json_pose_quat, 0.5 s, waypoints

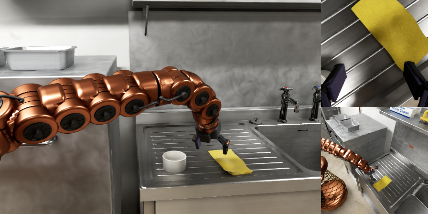R 528 -576 83, 43 -28 -86, -54 -84 0, 84. Camera -333 -302 481, 96 -11 -27, -11 -99 0
{"arm": {"position": [0.528, -0.576, 0.083], "rotation": [0.074, 0.924, -0.274, 0.255], "gripper": 0.084}}

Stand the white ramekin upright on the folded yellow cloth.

{"arm": {"position": [0.529, -0.541, 0.090], "rotation": [0.065, 0.930, -0.243, 0.267], "gripper": 0.089}}
